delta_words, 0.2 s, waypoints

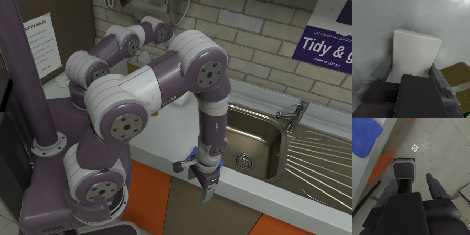R 148 692 442, 0 100 1, 43 1 -90, 80. L 71 784 1091, 0 100 0, -51 0 -86, 94. Base. Camera 833, 7 67 74, 99 -11 0

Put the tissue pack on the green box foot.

R right 0 L right 1 tipaway 0 close 11 B500500500
